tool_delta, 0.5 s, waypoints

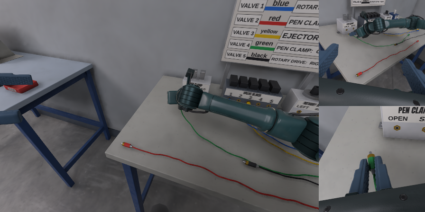R 83 359 519, -3 57 82, 100 0 4, 12. L -255 149 220, 87 23 44, 44 6 -90, 110. Base. Head 0 38. Camera 1279, 0 62 79, 100 0 0

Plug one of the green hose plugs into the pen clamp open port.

R511541538469499521488 L500500500 B500500500
